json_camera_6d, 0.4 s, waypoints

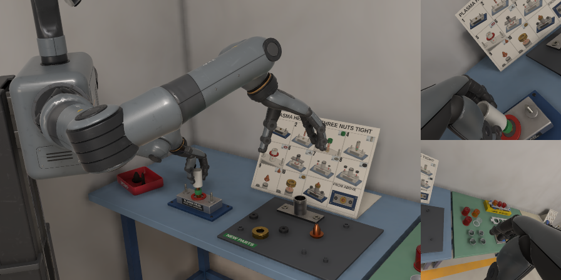R 171 8 1114, 7 93 36, 98 -12 13, 96, tips 17 -13 122, 29 106 123, 6 107 125, -18 107 121. L -45 130 1775, 6 93 36, -65 31 -69, 26, tips 16 -26 123, 25 -68 125, 6 -68 124, -14 -43 56. Camera 853, -7 -93 -35
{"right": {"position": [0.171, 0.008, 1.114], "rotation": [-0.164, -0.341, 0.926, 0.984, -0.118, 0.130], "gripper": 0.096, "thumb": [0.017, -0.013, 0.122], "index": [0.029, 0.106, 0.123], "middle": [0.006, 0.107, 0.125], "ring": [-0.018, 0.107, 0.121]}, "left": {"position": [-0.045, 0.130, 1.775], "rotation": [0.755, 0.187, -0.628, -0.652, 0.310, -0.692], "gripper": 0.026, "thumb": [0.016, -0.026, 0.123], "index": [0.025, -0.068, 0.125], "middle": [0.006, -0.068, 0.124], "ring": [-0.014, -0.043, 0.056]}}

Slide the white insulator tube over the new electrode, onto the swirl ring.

{"right": {"position": [0.171, 0.008, 1.114], "rotation": [-0.165, -0.341, 0.926, 0.984, -0.118, 0.132], "gripper": 0.096, "thumb": [0.017, -0.013, 0.122], "index": [0.029, 0.106, 0.124], "middle": [0.006, 0.107, 0.125], "ring": [-0.018, 0.107, 0.121]}, "left": {"position": [-0.047, 0.141, 1.770], "rotation": [0.763, 0.263, -0.590, -0.638, 0.457, -0.620], "gripper": 0.011, "thumb": [0.017, -0.037, 0.121], "index": [0.025, -0.062, 0.123], "middle": [0.006, -0.064, 0.123], "ring": [-0.013, -0.043, 0.056]}}
